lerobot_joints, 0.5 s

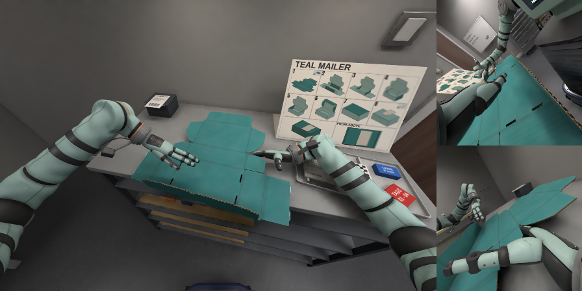R joints 45 49 -22 90 146 -88 41, 481 -133 870, -68 66 -32, 73 66 -18, 81, tips 68 -22 80, 22 120 82, 3 129 86. L joints 60 56 -29 101 136 -99 -19, 492 149 891, -2 -11 -99, 14 98 -11, 24, tips 48 -87 61, 22 -121 82, 3 -127 88. Torso joints 155. Base. Head 0 31. Camera 212 0 1267, 70 0 -72, 0 -100 0
{"right_j1.pos": 44.6, "right_j2.pos": 48.8, "right_j3.pos": -22.4, "right_j4.pos": 90.3, "right_j5.pos": 145.7, "right_j6.pos": -88.5, "right_j7.pos": 41.1, "right_grip.pos": 100, "right_thumb_x.pos": 67.6, "right_thumb_y.pos": -22.1, "right_thumb_z.pos": 80.5, "right_index_x.pos": 22.0, "right_index_y.pos": 120.1, "right_index_z.pos": 82.3, "right_middle_x.pos": 3.2, "right_middle_y.pos": 128.5, "right_middle_z.pos": 85.9, "left_j1.pos": 59.8, "left_j2.pos": 55.6, "left_j3.pos": -28.7, "left_j4.pos": 101.4, "left_j5.pos": 135.8, "left_j6.pos": -98.7, "left_j7.pos": -18.8, "left_grip.pos": 30, "left_thumb_x.pos": 48.4, "left_thumb_y.pos": -86.9, "left_thumb_z.pos": 61.5, "left_index_x.pos": 22.3, "left_index_y.pos": -120.7, "left_index_z.pos": 81.5, "left_middle_x.pos": 3.4, "left_middle_y.pos": -126.8, "left_middle_z.pos": 87.5, "t1.pos": 154.6, "forward.pos": 0.0, "left.pos": 0.0, "turn_left.pos": 0.0, "pan.pos": -0.1, "tilt.pos": 31.4}

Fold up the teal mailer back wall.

{"right_j1.pos": 44.6, "right_j2.pos": 48.8, "right_j3.pos": -22.4, "right_j4.pos": 90.3, "right_j5.pos": 145.7, "right_j6.pos": -88.5, "right_j7.pos": 41.1, "right_grip.pos": 100, "right_thumb_x.pos": 67.4, "right_thumb_y.pos": -22.6, "right_thumb_z.pos": 80.3, "right_index_x.pos": 22.4, "right_index_y.pos": 120.7, "right_index_z.pos": 81.1, "right_middle_x.pos": 3.3, "right_middle_y.pos": 128.7, "right_middle_z.pos": 85.7, "left_j1.pos": 55.3, "left_j2.pos": 54.8, "left_j3.pos": -28.6, "left_j4.pos": 102.4, "left_j5.pos": 131.1, "left_j6.pos": -96.0, "left_j7.pos": -20.7, "left_grip.pos": 30, "left_thumb_x.pos": 46.5, "left_thumb_y.pos": -87.8, "left_thumb_z.pos": 62.4, "left_index_x.pos": 23.2, "left_index_y.pos": -120.8, "left_index_z.pos": 81.5, "left_middle_x.pos": 3.4, "left_middle_y.pos": -127.8, "left_middle_z.pos": 86.0, "t1.pos": 154.7, "forward.pos": -0.2, "left.pos": 0.0, "turn_left.pos": 0.0, "pan.pos": -0.2, "tilt.pos": 31.4}
